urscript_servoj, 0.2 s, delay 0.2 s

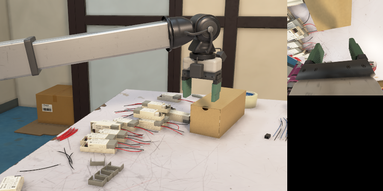R joints 18 98 288 312 1 -97 133, 1021 -338 136, 2 2 -100, 50 -87 0, 73. Camera 457 -1039 368, 46 85 -26, 88 -48 0
servoj([0.3060, 1.7114, 0.288, 0.312, 0.0217, -1.6948, 2.3148])
rq_move(57)

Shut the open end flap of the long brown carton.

servoj([0.3248, 1.7412, 0.281, 0.305, 0.1478, -1.6092, 2.3090])
rq_move(0)
